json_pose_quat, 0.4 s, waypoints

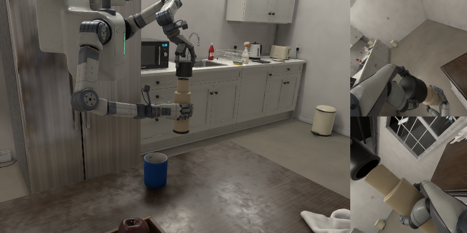R 403 13 151, 42 90 -6, 91 -42 5, 54, tips 15 13 124, 21 83 125, 4 81 125, -13 84 121, -28 89 109. L 397 -2 341, 1 0 -100, -64 -77 0, 64, tips 15 -8 125, 24 -87 125, 7 -87 125, -10 -43 56, -22 -42 51. Camera 585 -1290 539, -16 93 -32, 98 18 4
{"right": {"position": [0.403, 0.013, 0.151], "rotation": [0.353, -0.604, -0.406, -0.588], "gripper": 0.054, "thumb": [0.015, 0.013, 0.124], "index": [0.021, 0.083, 0.125], "middle": [0.004, 0.081, 0.125], "ring": [-0.013, 0.084, 0.121], "little": [-0.028, 0.089, 0.109]}, "left": {"position": [0.397, -0.002, 0.341], "rotation": [0.000, -0.940, 0.342, -0.003], "gripper": 0.064, "thumb": [0.015, -0.008, 0.125], "index": [0.024, -0.087, 0.125], "middle": [0.007, -0.087, 0.125], "ring": [-0.010, -0.043, 0.056], "little": [-0.022, -0.042, 0.051]}}

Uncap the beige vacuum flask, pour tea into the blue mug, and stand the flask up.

{"right": {"position": [0.402, -0.008, 0.151], "rotation": [0.350, -0.606, -0.403, -0.590], "gripper": 0.039, "thumb": [0.019, 0.058, 0.111], "index": [0.020, 0.062, 0.123], "middle": [0.004, 0.069, 0.122], "ring": [-0.012, 0.076, 0.121], "little": [-0.028, 0.085, 0.109]}, "left": {"position": [0.399, -0.002, 0.343], "rotation": [0.000, -0.931, 0.364, -0.002], "gripper": 0.050, "thumb": [0.018, -0.057, 0.111], "index": [0.022, -0.060, 0.121], "middle": [0.006, -0.063, 0.119]}}
